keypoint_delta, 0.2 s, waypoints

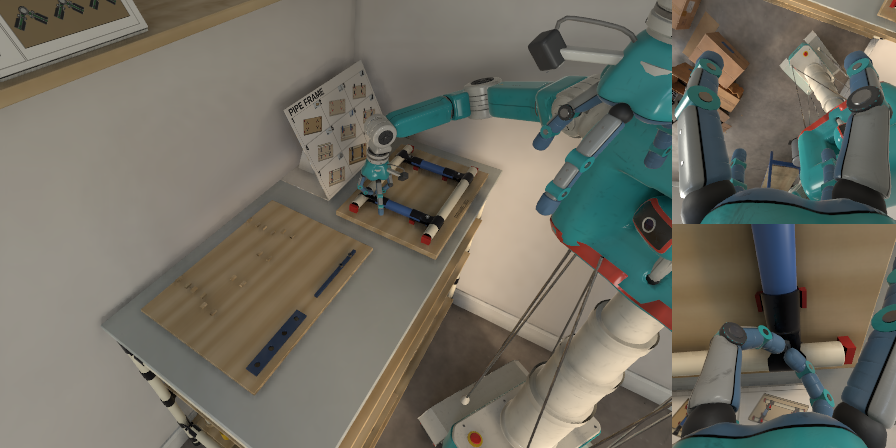R 117 763 911, 0 100 0, -99 0 -11, 5, tips 0 -8 112, 98 0 107, 0 10 111, -97 0 107. L 248 225 291, 0 100 0, -45 0 89, 126, tips 0 73 123, 73 0 123, 0 -73 123, -73 0 123. Base. Camera 1616, 0 70 72, 100 0 0

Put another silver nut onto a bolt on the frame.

R500503500496499500505499502t500507496i499500501m500487490r499500499 L499500500 B500500500
